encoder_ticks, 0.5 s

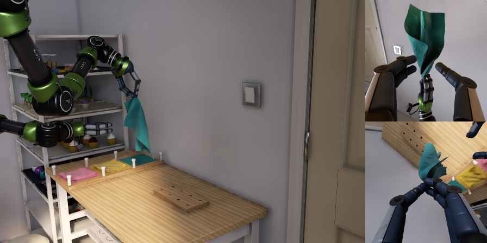R joints -37 25 100 -59 -98 -117, 590 -8 1187, 32 -16 -93, -63 70 -34, 0, tips 0 -6 146, 12 5 147, -12 5 148. L joints -48 -19 97 -95 -67 12, 480 25 1061, 93 -36 -1, 36 93 0, 38, tips 0 28 146, 12 -27 146, -12 -27 146. Torso joints 791. Base. Camera -136 -1302 1383, 59 78 -21, 80 -61 -3
1625,2327,3191,1373,929,712,0,0,-6,146,12,5,147,-12,5,148,1503,1837,3156,971,1284,2183,38,0,28,146,12,-27,146,-12,-27,146,791,0,0,2048

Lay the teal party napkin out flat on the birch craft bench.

1625,2327,3191,1373,929,712,0,0,11,138,12,-7,141,-12,-10,141,1526,1896,3124,975,1299,2163,38,0,28,146,12,-27,147,-12,-27,146,791,0,0,2048
